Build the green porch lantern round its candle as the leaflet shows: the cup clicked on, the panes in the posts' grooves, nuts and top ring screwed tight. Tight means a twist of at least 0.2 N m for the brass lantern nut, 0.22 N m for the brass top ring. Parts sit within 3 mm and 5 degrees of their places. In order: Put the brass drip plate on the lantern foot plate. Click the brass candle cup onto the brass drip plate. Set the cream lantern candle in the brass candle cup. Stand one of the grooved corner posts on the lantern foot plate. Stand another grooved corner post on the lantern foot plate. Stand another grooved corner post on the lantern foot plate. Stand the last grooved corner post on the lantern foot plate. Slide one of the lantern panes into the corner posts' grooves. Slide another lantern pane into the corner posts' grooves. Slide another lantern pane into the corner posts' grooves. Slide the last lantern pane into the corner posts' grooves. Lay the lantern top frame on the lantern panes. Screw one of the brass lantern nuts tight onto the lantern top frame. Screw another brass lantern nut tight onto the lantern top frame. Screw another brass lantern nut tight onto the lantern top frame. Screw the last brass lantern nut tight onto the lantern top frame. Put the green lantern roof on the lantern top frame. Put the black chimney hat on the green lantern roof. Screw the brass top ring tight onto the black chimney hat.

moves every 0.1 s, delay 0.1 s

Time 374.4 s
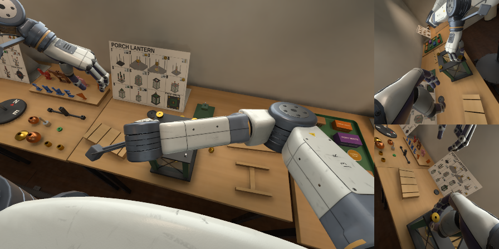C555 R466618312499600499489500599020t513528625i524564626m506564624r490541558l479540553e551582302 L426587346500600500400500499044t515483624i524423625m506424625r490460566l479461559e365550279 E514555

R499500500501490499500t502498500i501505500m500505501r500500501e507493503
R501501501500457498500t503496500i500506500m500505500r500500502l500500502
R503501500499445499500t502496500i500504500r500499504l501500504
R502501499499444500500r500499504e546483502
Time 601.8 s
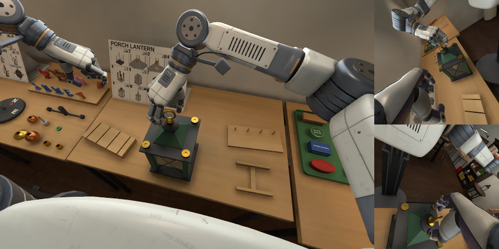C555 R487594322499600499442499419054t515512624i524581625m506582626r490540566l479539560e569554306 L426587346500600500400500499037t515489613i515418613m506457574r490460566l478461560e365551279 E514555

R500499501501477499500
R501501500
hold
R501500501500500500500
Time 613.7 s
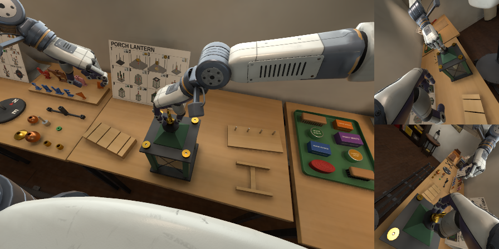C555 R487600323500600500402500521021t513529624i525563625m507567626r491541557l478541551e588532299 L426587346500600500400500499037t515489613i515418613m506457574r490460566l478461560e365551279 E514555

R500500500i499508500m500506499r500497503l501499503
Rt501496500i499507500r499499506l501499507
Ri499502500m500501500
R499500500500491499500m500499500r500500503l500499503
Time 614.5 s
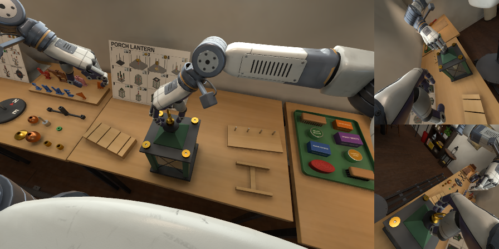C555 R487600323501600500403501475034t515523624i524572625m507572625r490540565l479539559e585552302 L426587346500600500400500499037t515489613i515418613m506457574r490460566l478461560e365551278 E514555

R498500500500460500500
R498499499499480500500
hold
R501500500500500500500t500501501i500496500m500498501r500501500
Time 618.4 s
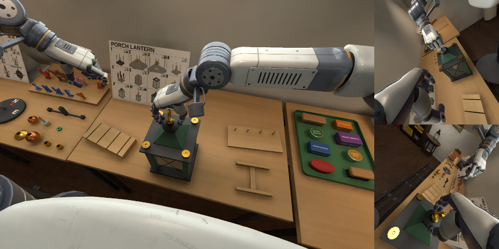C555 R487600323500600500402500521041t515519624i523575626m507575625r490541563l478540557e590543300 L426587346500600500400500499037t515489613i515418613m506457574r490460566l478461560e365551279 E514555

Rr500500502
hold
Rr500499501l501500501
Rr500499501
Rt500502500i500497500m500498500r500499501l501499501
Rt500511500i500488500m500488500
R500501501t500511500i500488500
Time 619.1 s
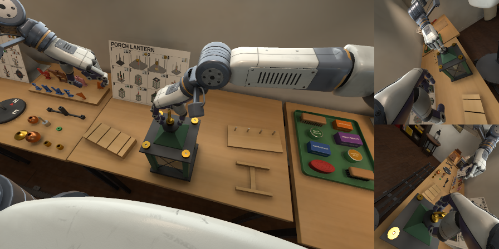C555 R487600323500600500402500521034t515522624i524571626m507572625r490540566l479539559e590543300 L426587346500600500400500499037t515489613i515418613m506457574r490460566l478461560e365551279 E514555

R499501501500506500500t500511500i500488500m500488500
R499500500500513500500t500503500m500500499
R500500499500518500500i500498499m500498499
R501500500500519500500t502514495i499494497m499492496r500500498l500501499
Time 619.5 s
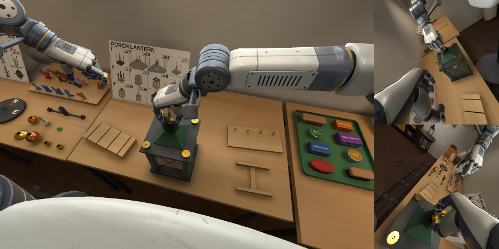C555 R486600323500600500405500532020t515529625i524561626m507566626r490540566l479539559e590542300 L426587346500600500400500499037t515489613i515418613m506457574r490460566l478461560e366551279 E514555

R501500500501519500500t503523492i498490496m499486495r500500497l500500497e495488500
R500500500501520499500
R500500500500520499500t504522492i498489497m499484494r500500497l501500497
R500500500499519500500t506525490i498488496m499482493r500500497
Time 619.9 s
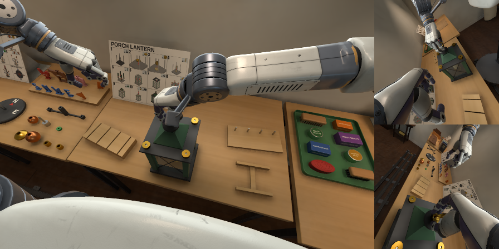C555 R486600323501600500418500557016t512532623i524560625m507566626r490540563l479539557e588537300 L426587346500600500400500499037t515489613i515418613m506457574r490460566l478461560e365551279 E514555

R500499500500519501500t508529488i497487495m499481492l501501498
R500499501500520500500i497488495r500500497l500500498e491495503
R500500500500516500500t510528488i497489495l500500498
R501501500500511499500t506527489i498490496m498479491r500501497l500500498
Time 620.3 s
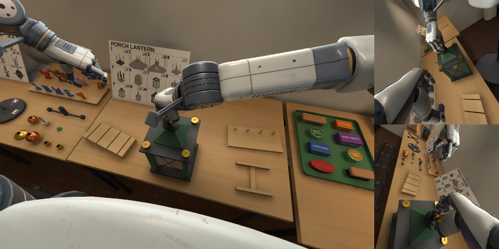C555 R486600323500600500438500578012t515534623i523556624m507566626r490540559l479539554e584536301 L426587346500600500400500499037t515489613i515418613m506457574r490460566l478461560e366551279 E514555

R501500500500508499500t504525489i498491497l500501498
R502500500500507500500
R502501501500507500500t504524490i499494498r499501499l500501499
R502501501499507500500t504521492i499496499m501482493
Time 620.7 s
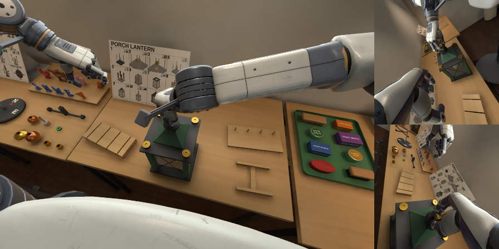C555 R486599323500600501446499584011t514534623i523554624m505566626r490541557l479540552e582535302 L426587346500600500400500499037t515489613i515418613m506457574r490460566l478461560e366551279 E514555

Rt502510497i500498499m501492497r500500499
Rt501500500i500501500m499500500r501499500
R502501500500501499500t501498500i500502500m499502500
Rt501496500i500504500m499504500r500500501
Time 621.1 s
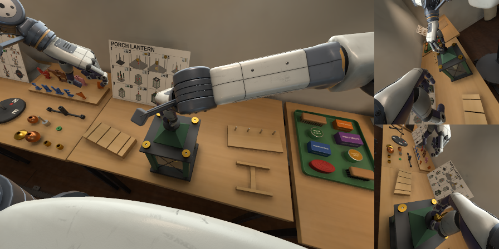C555 R486599323500600501449499586014t514532623i523556624m505568626r491540557l479541551e581535302 L426587346500600500400500499037t515489613i515418613m506457574r490460566l478461560e366551279 E514555

Rt501491500i501513501m500507499r500500503l500499502
R501502501t500491501i501517501m501507499r500499504l500498505
Ri500517501m501505499l500499505
Ri499508501m501499500r499500505
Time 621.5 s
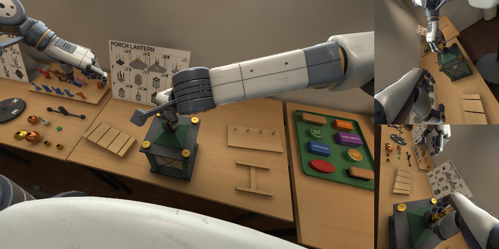C555 R486600323500600501450500586033t515524624i524570625m505575625r491540560l478539555e581535302 L426587346500600500400500499037t515489613i515418613m506457574r490460566l478461560e365551279 E514555

R500500499499487500500i499500500m501496500
R500500499499470500500i500497500r499501503l500500502e517495493
R502500501499460500500i500497500m500498500r500500502
R502499502500459500500e514497494
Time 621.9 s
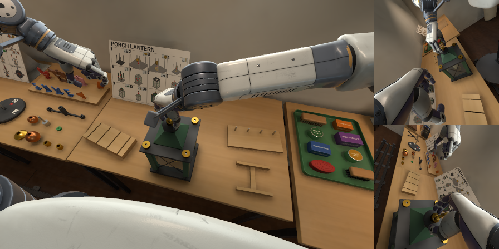C555 R486600323501600500424501565034t514522624i524572625m506572625r490540565l478539558e586534300 L426587346500600500400500499037t515489613i515418613m506457574r490460566l478461560e365551279 E514555

R501499501500461501500r500500501l501500501
R500499501500465502500l501500501
R500500501500477502500
R500500501500490501500
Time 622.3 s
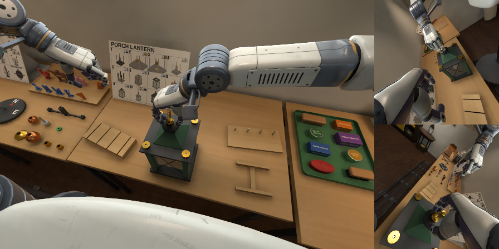C555 R486600323500600500403500523034t514522624i523572625m506572625r490540566l479539559e589539300 L426587346500600500400500499037t515489613i515418613m506457574r490460566l478461560e365551279 E514555

hold
Rt501505500i500496500m500495500
Rt501512500i500488500m500488500
hold
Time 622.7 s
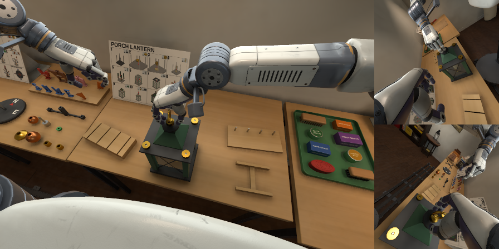C555 R486600323500600500402500521029t515525624i524570625m506569625r490540566l479539559e589540300 L426587346500600500400500499037t515489613i515418613m506457574r490460566l478461560e365551279 E514555

Rt500507498i500497499m500497498
Rt501516494i499495497m500493495r500500497l500500498
Rt503528488i498489495m499488493
R500499500500501500500t503529488i498487496m499486494r500500497l501500497
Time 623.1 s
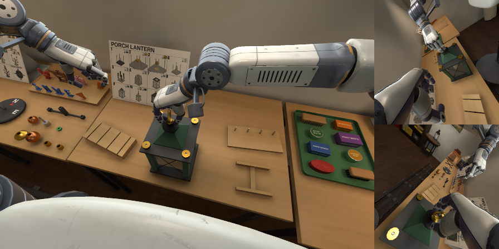C555 R486601323500600500402500521017t515532623i524563624m506565624r490540564l479539558e589540300 L426587346500600500400500499037t515489613i515418613m506457574r490460566l478461560e365551278 E514555

R500499500500507500500t503529488i498486496m499484494r500500497
R500499499500514500500i498486495m500483493l501501498e498483498
R500499499500518500500r500500497l500500498
R500499499500519499500t505529487r500500497l500500498
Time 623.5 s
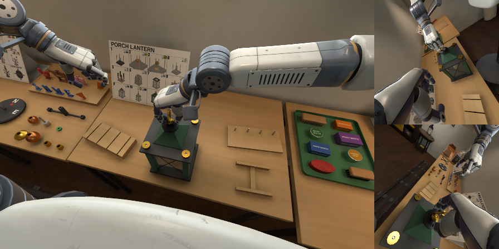C555 R486601323500600500406500534016t514532624i524562624m506565625r490540561l479540555e589537299 L426587346500600500400500499037t515489613i515418613m506457574r490460566l478461560e365551279 E514555

R500499499500519499500
R500499499500520499500t507530487i497488496r500501497l500501498
R499499499500520500500
R499499499500520500500t510529487i497489496l500501498
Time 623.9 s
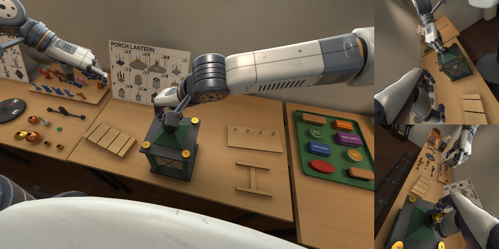C555 R486601322500600500418500558015t510533623i524561624m507565625r490540558l478540553e587532299 L426587346500600500400500499037t515489613i515418613m506457574r490460566l478461560e365551278 E514555

R500499500500520500500e491494502
R500499500500519500500t514529487m498481492r500501499l500501499
R500499500500515499500
R500499500500510499500
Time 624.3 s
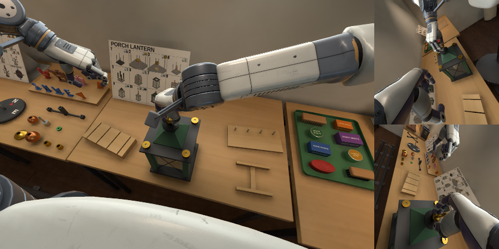C555 R486600322500600500438500578014t509533623i524560624m506566625r490541557l478541551e583530301 L426587346500600500400500499037t515489613i515418613m506457574r490460566l478461560e366551279 E514555

R501499500500508500500t516528488r499501499
R501499500500507500500
R501499500500507499500
R500499500500507499500
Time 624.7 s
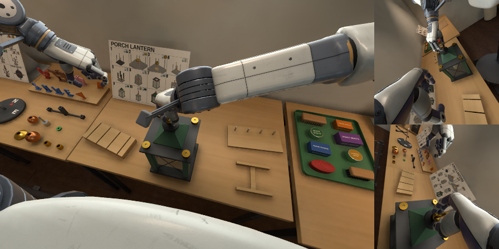C555 R486600322500600500445499583014t509533623i524560624m505565625r490542556l478542551e581530301 L426587346500600500400500499037t515489613i515418613m506457574r490460566l478461560e365551279 E514555

R500500500500498500500t517528487m500482492r500501500
hold
hold
hold
